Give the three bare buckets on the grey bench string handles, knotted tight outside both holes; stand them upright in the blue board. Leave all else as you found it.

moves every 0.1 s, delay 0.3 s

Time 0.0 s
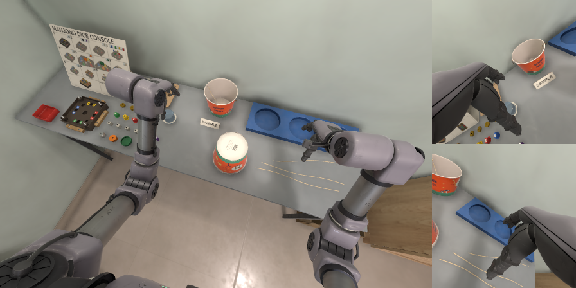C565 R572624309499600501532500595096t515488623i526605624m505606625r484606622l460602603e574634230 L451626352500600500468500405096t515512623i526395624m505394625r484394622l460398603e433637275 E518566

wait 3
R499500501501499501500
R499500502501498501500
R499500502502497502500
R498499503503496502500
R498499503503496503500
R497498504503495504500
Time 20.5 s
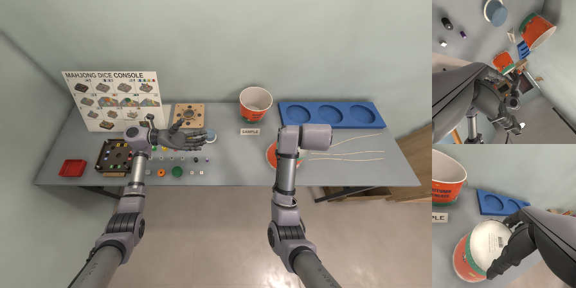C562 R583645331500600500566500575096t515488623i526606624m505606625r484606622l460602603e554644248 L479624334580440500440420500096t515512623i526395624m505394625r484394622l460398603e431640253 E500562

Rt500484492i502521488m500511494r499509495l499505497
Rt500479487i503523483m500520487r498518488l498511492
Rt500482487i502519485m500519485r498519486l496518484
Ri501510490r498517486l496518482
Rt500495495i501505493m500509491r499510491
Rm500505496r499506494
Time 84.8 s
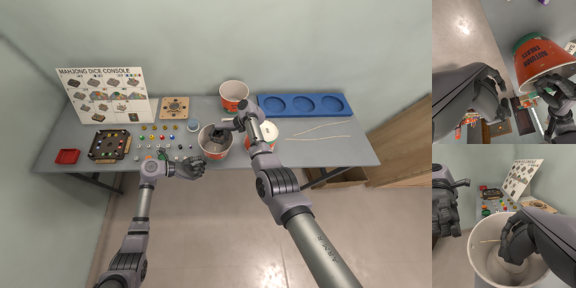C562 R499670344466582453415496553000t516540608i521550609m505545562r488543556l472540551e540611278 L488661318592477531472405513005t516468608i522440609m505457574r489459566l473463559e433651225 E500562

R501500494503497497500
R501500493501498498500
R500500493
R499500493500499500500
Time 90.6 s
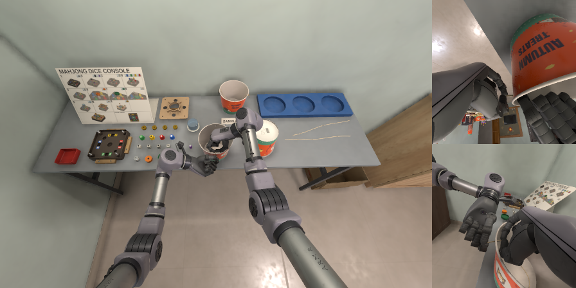C562 R497670331474590464404480519000t516539607i521552609m505544567r488542560l473538555e536625267 L503670322597486521480406527000t514459608i521451609m505456564r488458556l473462552e443648238 E500562

Rr500500501l500500501 Ll500499499
hold
R500500501
hold
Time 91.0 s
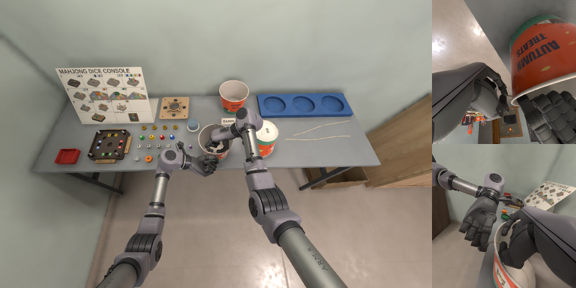C562 R497670331474590464404480519004t516533608i522560609m505543574r489540566l473537560e536625267 L503670322597486521480406527000t514459608i521451609m505455563r488457556l472461551e443648238 E500562

R500500502
hold
hold
R500499501
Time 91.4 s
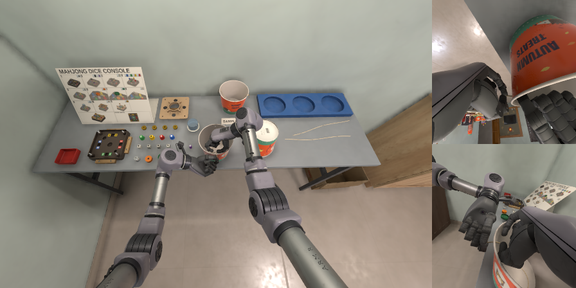C562 R497670332474590464404480519004t516532608i522560609m505543574r489540566l473538559e536624268 L503670322597486521480406527000t514459608i521451609m505455563r488457556l472460551e443648238 E500562

R500496502
R502491504 L500499499499499500500
R506485505499501500500 L500497497495496498500
R511480505498503501500 L500494493490491495500
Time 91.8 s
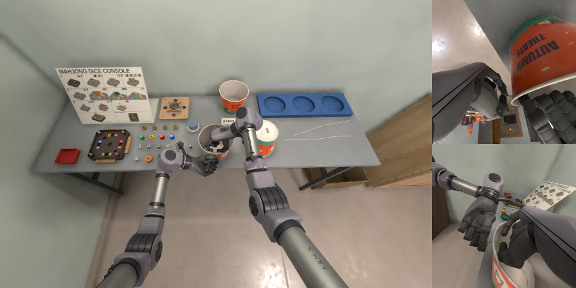C562 R497670332474590464404480519004t516532608i522560609m505543574r489540566l473538559e536624268 L503670322597486521480406527000t514459608i521451609m505455563r488457556l472460551e443648238 E500562

R516478504495505501500 L500488488483485492500
R519479500493508502500 L501484483479481491500
R520481494490511503500 L501480480477481491500
R521485488487515504500 L502476478477484492500
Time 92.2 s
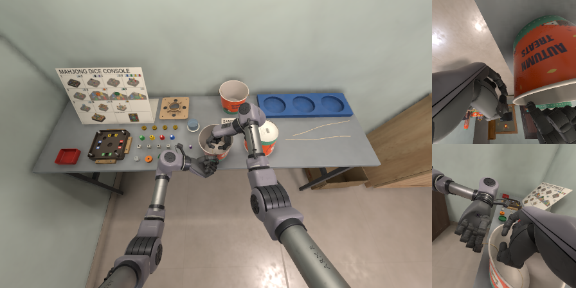C562 R500664334473589464404480522004t516532608i522560609m505543574r489540566l473538559e538623269 L503669321595485528476409532000t514459608i521451609m505455563r488457556l472460551e444649234 E500562

R521488484485518506500 L502474478478486494500
R520490480484520507500 L502472478479488495500
R515491476483520507500 L503474480481490496500
R507491473481520508500 L502475485483490496500
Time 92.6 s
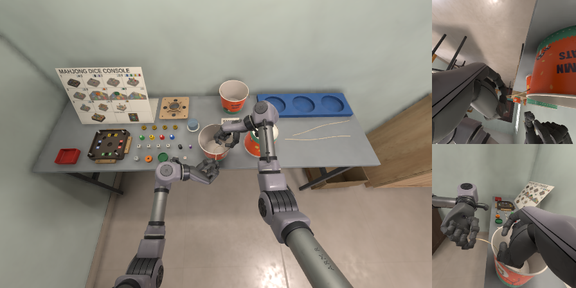C562 R507655332464583457410481539004t516532608i522560609m505543574r489540566l473538559e545628266 L502661314582488556455426550000t514459609i521451609m505455563r488457556l472460551e446653220 E500562

R500491472480520509500 L502477489485491496500
R496491470480521509500 L501478491487493496500
R494491469481520509500 L501479493488494496500
R494492473483518508500 L501481494489494497500
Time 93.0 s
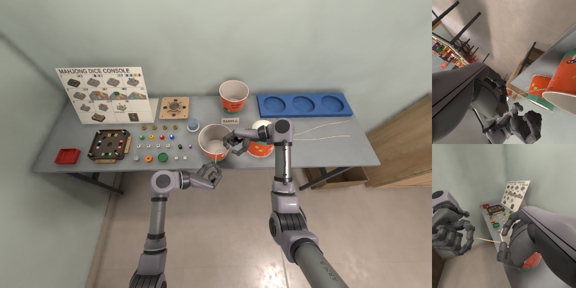C562 R513650322443567453428486568004t516532608i522560609m505543574r489540566l473538559e554641251 L503650306570502571441445560000t514459609i521451609m505455563r488457556l472460551e449653212 E500562

R496494481488513506500 L501486496492496498500
R498497488492508504500 L501492498496497499500
R499499495 L501496500
hold
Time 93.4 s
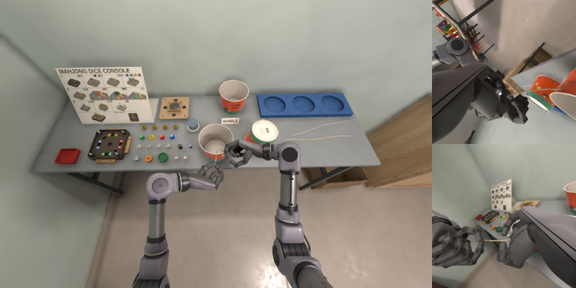C562 R510645309421544458454501589004t516532608i522560609m505543574r489540566l473538559e555650229 L503640303562513577432460562000t514459609i521451609m505455563r488457556l472460551e452653211 E500562

R500499501500500501500 L500500501
hold
hold
hold
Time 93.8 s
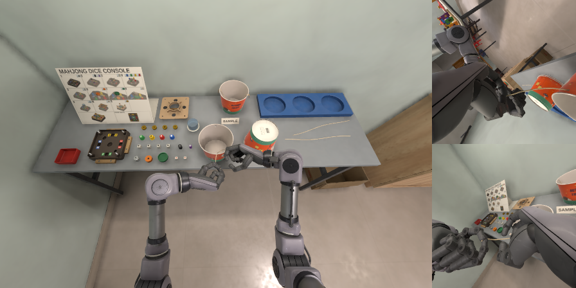C562 R509644307418540460458504591004t516532608i522560609m505543574r489540566l473538559e555651227 L503639303561515578431462562000t514459609i521451609m505455563r488457556l472460551e453653211 E500562

R497500500502497500500
R494499500503493501500
R490498501506487503500
R486497500508482504500
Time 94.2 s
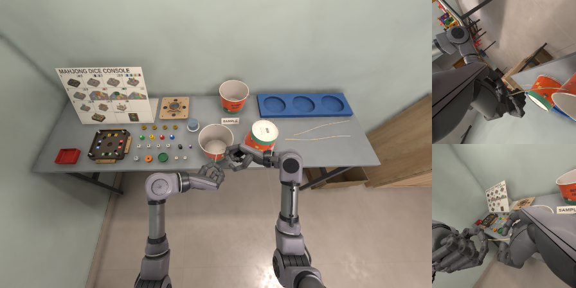C562 R509644307418540460458503590004t516532608i522560609m505543574r489540566l473538559e555651227 L503639303561515578431462562000t514459609i521451609m505455563r488457556l472460551e453653211 E500562

R484498499508483504500
R485500497507486503500
R488503494504492502500
R490504493
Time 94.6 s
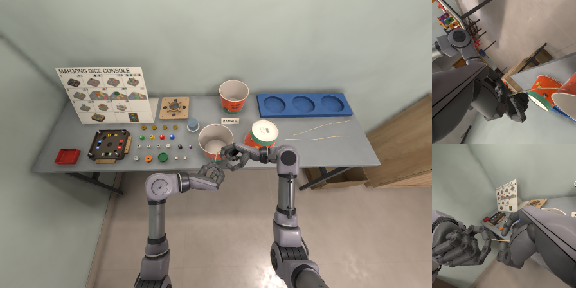C562 R505644307425541447440493580004t516532608i522560609m505543574r489540566l473538559e552648235 L503639303561515578431462562000t514459609i521451609m505455563r488457556l472460551e453653211 E500562

R493504494
R495502496
R498501499
hold
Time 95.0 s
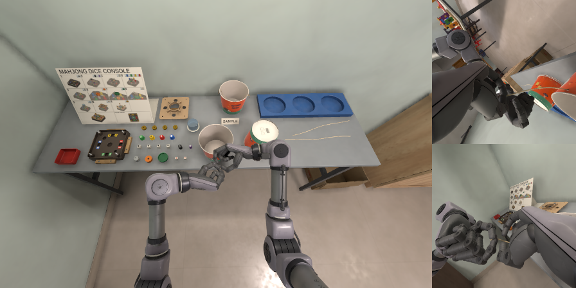C562 R500645304430542442433488573004t516532608i522560609m505543574r489540566l473538559e547648235 L503639303561515578431462562000t514459609i521451609m505455563r488457556l472460551e453653211 E500562

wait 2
Rt500504500i500497500
Rt500505500i500495500
hold
Rt500504500i500495500
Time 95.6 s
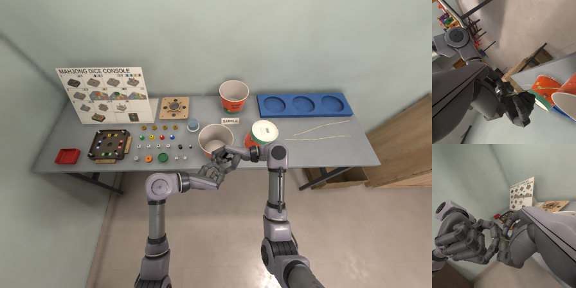C562 R499645303430542443433488573003t516533608i522560609m505543574r489540566l473538559e547648235 L503639303561515578431462562000t514459609i521451609m505455563r488457556l472460551e453653211 E500562

Ri500495500
Rt500503500i500495500
Rt500503500i500495500
Rt500504500i500495499
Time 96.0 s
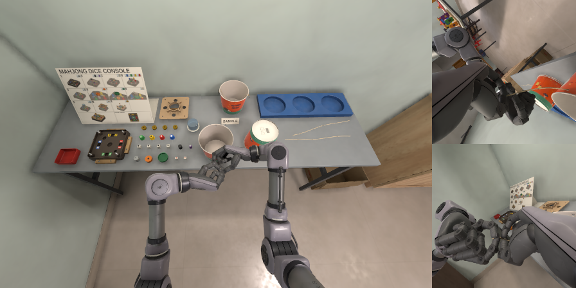C562 R499645303430542443433488573000t516538609i522554609m505543574r489540566l473538559e547648235 L503639303561515578431462562000t514459609i521451609m505455563r488457556l472460551e453653211 E500562

Rt500505500i500495499
Rt500505499i500496498
Rt500506499
Rt501503498i500498498
Rt502505497i500495497m500500498r500500498l500500499
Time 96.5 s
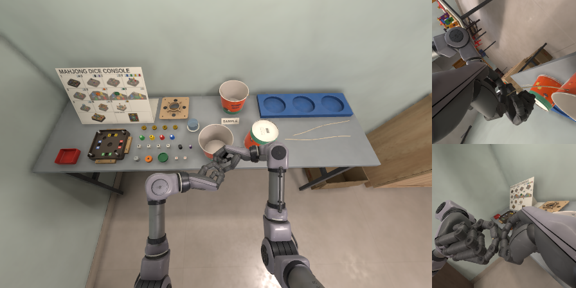C562 R499645303430542443433488573000t515540610i521550611m505543574r489540566l473538559e547648235 L503639303561515578431462562000t514459609i521451609m505455563r488457556l472460551e453653211 E500562

Rt502506496i500494496m500500497r500500497l500500497
Rm500500497r500500497
Rt501506497m500500497r500500497
Rm500500497r500500497l500500498
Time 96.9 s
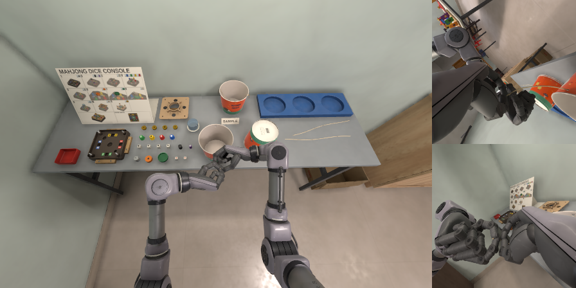C562 R499645303430542443433488573000t515541609i521550610m505543573r489540564l473538558e547648235 L503639303561515578431462562000t514459609i521451609m505455563r488457556l472460551e453653211 E500562

Rt501505497
Rt501500498i500500498m500500501r500500501l500501500
Rt501494499i501507499m500500504r500500504l500500503
Rt501491500i501511500m500500505r500500505l500500504
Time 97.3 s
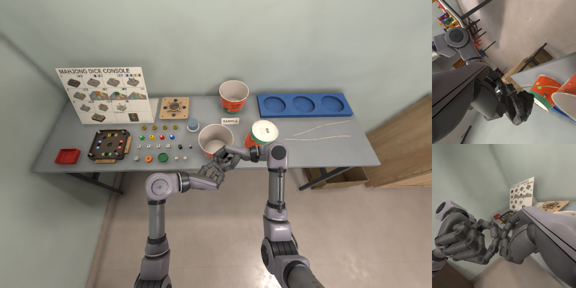C562 R499645303430542443433488573000t514542609i521550610m505544570r489540561l473538556e547648235 L503639303561515578431462562000t514459609i521451609m505455563r488457556l472460551e453653211 E500562

hold
hold
hold
hold
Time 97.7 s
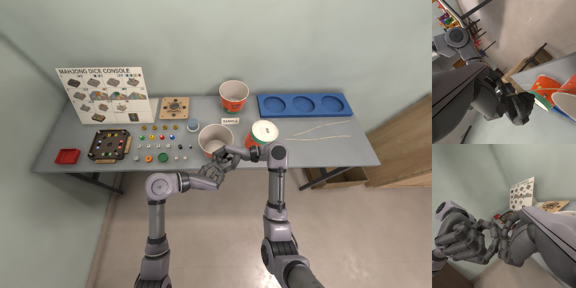C562 R499645303430542443433488573002t515534608i522559609m505543574r489540565l473538559e547648235 L503639303561515578431462562000t514459609i521451609m505455563r488457556l472460551e453653211 E500562

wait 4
R500500499
R499501499
R498501498
R498501499
hold
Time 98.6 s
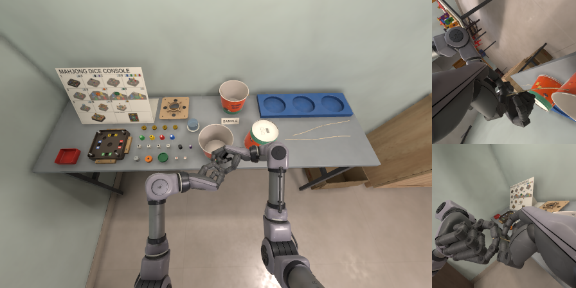C562 R499645303430542443433488573005t515532609i522561610m505543574r489540566l473538559e547648235 L503639303561515578431462562000t514459609i521451609m505455563r488457556l472460551e453653211 E500562

hold
Rt500502500i500499500
Rt500506500i499495500
hold
Ri499495500
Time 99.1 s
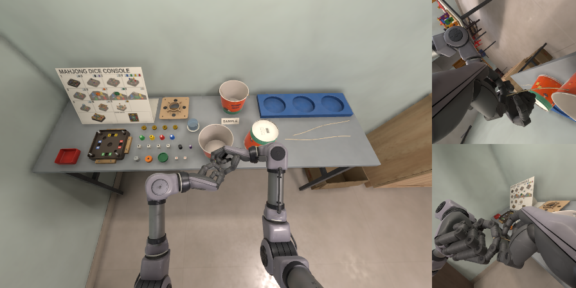C562 R499646303430542443433488573005t515532609i522561610m505543574r489540566l473538559e546648235 L503639303561515578431462562000t514459609i521451609m505455563r488457556l472460551e453653211 E500562

Rt500503500i499495500
Rt500503500i499495500
Rt500503500i499495500
Rt500504500i499495499
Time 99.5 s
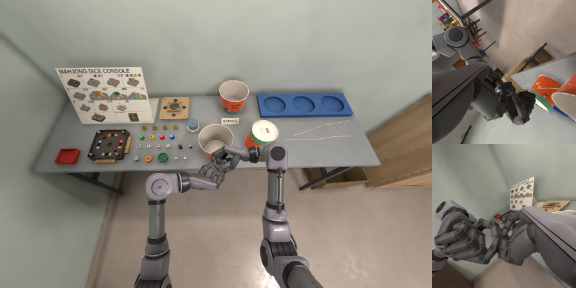C562 R498646303430542443433488573000t515538609i522555610m505543574r489540566l473538559e546648235 L503639303561515578431462562000t514459609i521451609m505455563r488457556l472460551e453653211 E500562

Rt500505499i499495498
Rt500505499
Rt501506499i500496498
Rt501502499i500498499
Rt501505497i499495497m500500498r500500499l500500499
Rt501506496i499494496m500500497r500500497l500500497
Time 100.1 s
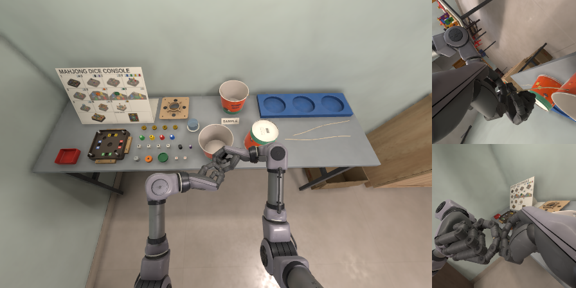C562 R498646303430542443433488573000t515542610i521550610m505543574r489540566l473538559e546648235 L503639303561515578431462562000t514459609i521451609m505455563r488457556l472460551e453653211 E500562

Rm500500497
Rm500500497r500500497
Rm500500497r500500497l500500498
Rm500500497l500500498
Rm500500497r500500497l500500498
Rm500500497r500501497l500501498
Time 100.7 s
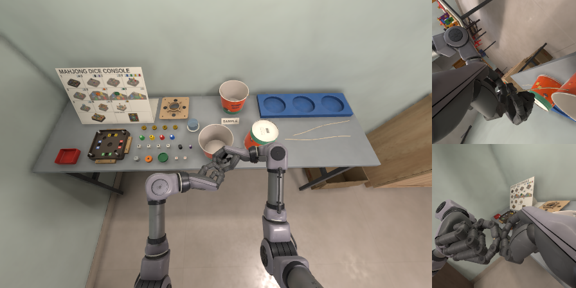C562 R498646303430542443433488573000t515542609i521550610m505544571r489540563l473538556e546648235 L503639303561515578431462562000t514458608i521452609m505455563r488457556l472460551e453653211 E500562

Rm500500497
Rm500501498
Rm500501498r500501499l500501499 Lt503496497i500504496m500501502r500501502l500500501
Lt502502499i501496499m500501507r500501505l500501504
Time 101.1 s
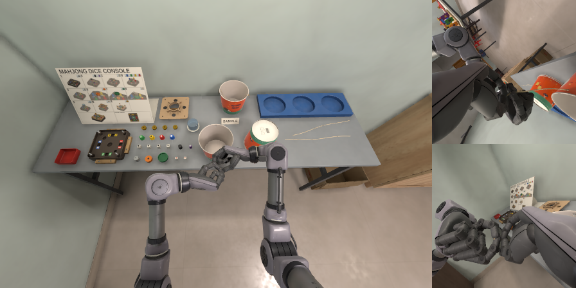C562 R499646303430542443433488573000t515542609i521550610m505544567r488541559l473538554e546648235 L503639303561515578431462562000t514458608i521452609m505455563r488457556l472460551e453653211 E500562

Lt502508500i501490500r500502509l501502507
Lt501509501i501489501m500502508r500502508l500501506
L500500500499500500500t501509501i501490501m500500506r500501505l500501505
Lt500504500i500496500r500501502
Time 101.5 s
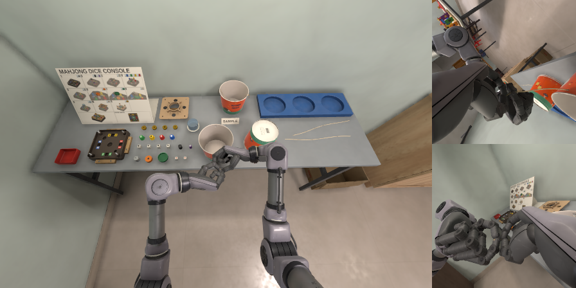C562 R499646303430542443433488573000t514542609i521550610m505545564r488542557l472540553e546648235 L503639303561515578431462562000t515459608i521450608m505456567r488458559l472461553e453653211 E500562

Lt500501500r500500501
Li500501500m500500501
hold
hold
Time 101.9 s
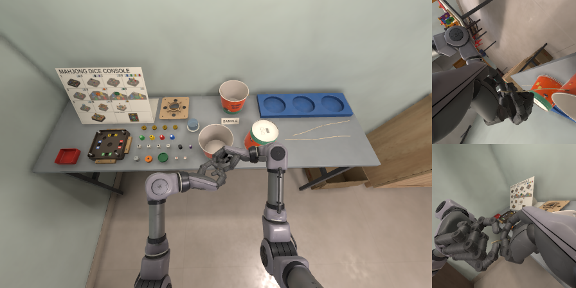C562 R498646303430542443433488573000t514542609i521550610m505545564r488542557l472540552e546648235 L503639303561515578431463562006t516468608i522439609m505456574r489460566l473462559e453653211 E500562

hold
hold
L498500498
L496499495501500500500
R501500500499501499500 L491500492505502501500
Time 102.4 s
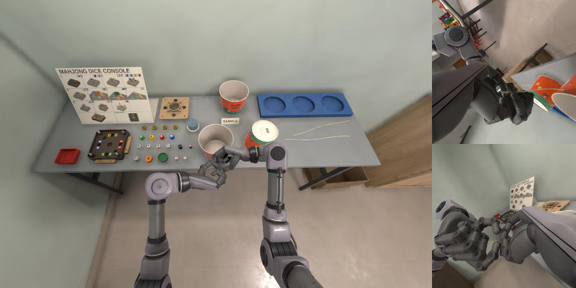C562 R498646303430542443433488573000t514542609i521550610m505545564r488542557l472540552e546648235 L503639303561515578431463562005t516468609i522440609m505456574r489460566l473462559e453653211 E500562

R502500500498503498500 L486502492510504503500
R503500500497507497500 L481506497520508507500
R505500500495510495500 L479510502529512510500
R506500500494509495500 L480512506535515513500
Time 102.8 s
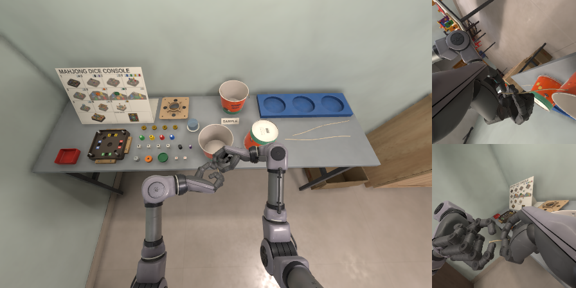C562 R499646303429542443434490575000t514542609i521550610m505545564r488542557l472540552e546649234 L500639300563511577434457561005t516468609i522440609m505456574r489460566l473462559e447654208 E500562

R505500501495507495500 L482512509538515515500
R505500501497504496500 L487512510540515517500
R504500501499500498500 L493512509538514518500
R504500501501497498500 L498511508537513520500
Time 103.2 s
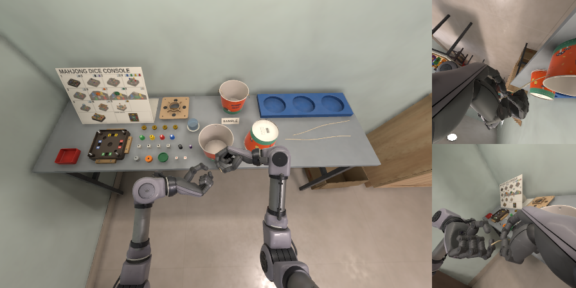C562 R501646303425543449443499582000t514542609i521550610m505545564r488542557l472540552e546650231 L493643301576491565452425546005t516468609i522440609m505456574r489460566l473462559e438654208 E500562

R504500501502495499500 L499510508538512521500
R503500501501495499500 L499510509537512520500
R503500501501496499500 L500510509537514520500
R503500501501496499500 L502508511536515521500
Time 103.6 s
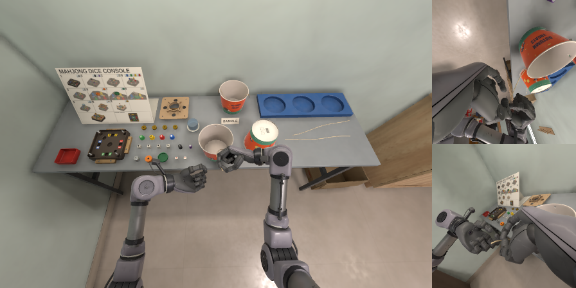C562 R503646304427545448443501582000t514542609i521550610m505545564r488542557l472540552e546649231 L491647304591484539482402503005t516468609i522440609m505456574r489460566l473462559e432653209 E500562

R503500501501496500500 L504506514535517522500
R503500501501496500500 L507504517533519523500
R503500501501496499500 L509504518532520524500
R503499501501496499500 L510503519533520524500
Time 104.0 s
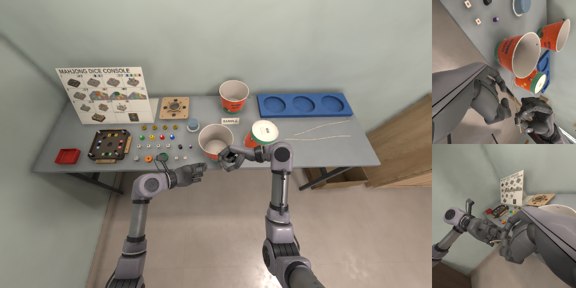C562 R504646304432547444437501578000t514542609i521550610m505545564r488542557l472540552e548648235 L491652308599502510507416446005t516468609i522440609m505456574r489460566l473462559e434653212 E500562

R503500501501497500500 L510504518532520524500
R502500500501497500500 L510503516531519523500
R502500500501497499500 L509503514529518522500
R501500500501498499500 L507502511522514517500
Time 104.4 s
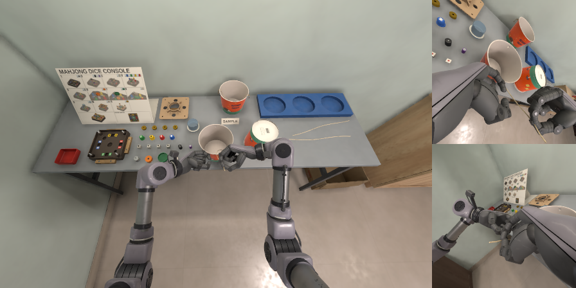C562 R505646304435548441433500574000t514542609i521550610m505545564r488542557l472540552e550648237 L495655315593536490508454412005t516468609i522440609m505456574r489460566l473462559e439652222 E500562

R501500500501498500500 L505502508515509511500
L502501503508505506500
hold
hold
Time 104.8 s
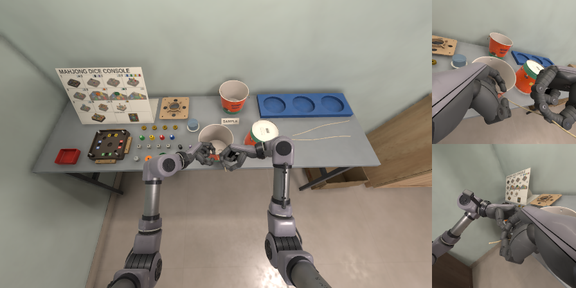C562 R506646304437549440431500572000t514542609i521550610m505545564r488542557l472540552e550647238 L498657320579560488497484401005t516468609i522440609m505456574r489460566l473462559e444652226 E500562

L500500500
hold
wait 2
L501500500
hold
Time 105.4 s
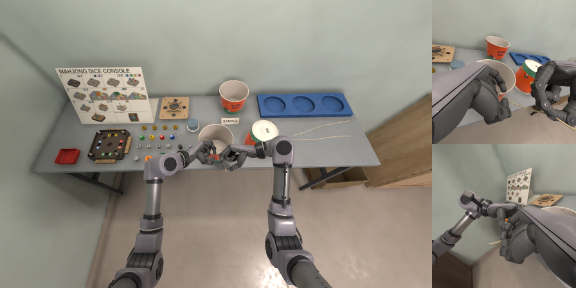C562 R506646304438549439430499571000t514542609i521550610m505545564r488542557l472540552e550647239 L498657320577563489495489401005t516468609i522440609m505456574r489460566l473462559e445651227 E500562

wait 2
L501502498500498497500
L502505497500495493500
L504509494499493490500
L506511494499493490500
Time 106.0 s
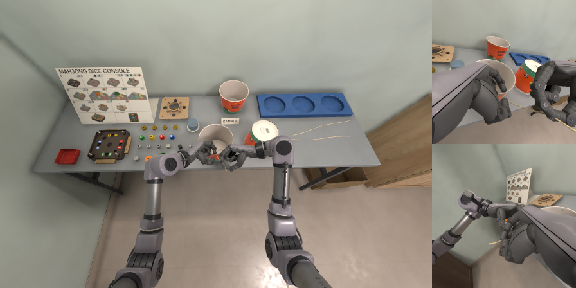C562 R506646304438549439430499571000t514542609i521550610m505545564r488542557l472540552e550647239 L498657320577563489495489401005t516468609i522440609m505456574r489460566l473462559e445652226 E500562

L509511496500495493500
L511509498
L509506499500499499500
L506503500
